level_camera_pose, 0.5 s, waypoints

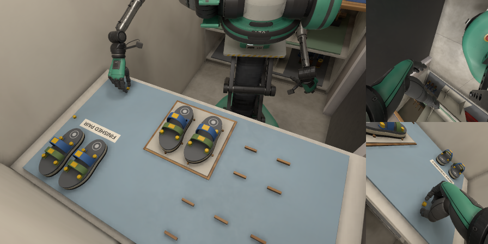R -337 729 733, 3 100 -4, -19 -3 -98, 14, tips 15 27 124, 15 68 125, 6 44 74, -10 40 66, -21 39 60. L 545 943 872, -5 61 79, -72 -57 39, 96, tips 15 12 123, 21 -106 124, 4 -106 125, -13 -107 122, -28 -104 102. Base. Camera 1596, -8 81 58, 99 10 0
R416682433503600496481497402014t500500500i500500500m500500500r500500500l500500500 L636736468495561579428443539096t500500500i500500500m500500500r500500500l500500500 B500500500

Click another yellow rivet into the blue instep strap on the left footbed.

R415682433503600496480497402006t500505500i500493500m500499499
